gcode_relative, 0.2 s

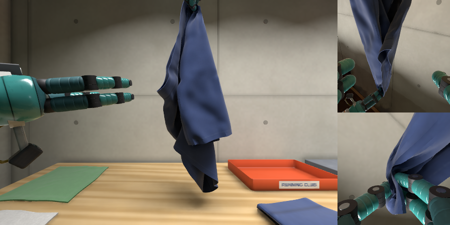R 595 -80 661, 95 20 -25, -31 72 -62, 0, tips 0 -8 146, 12 8 148, -12 5 147. L 440 119 351, 77 -61 18, 62 78 0, 99, tips 0 59 145, 12 -58 147, -12 -58 147. Base. Head 0 0. Camera 198 0 315, 100 0 0, 0 -100 0

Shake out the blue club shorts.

G4 P0
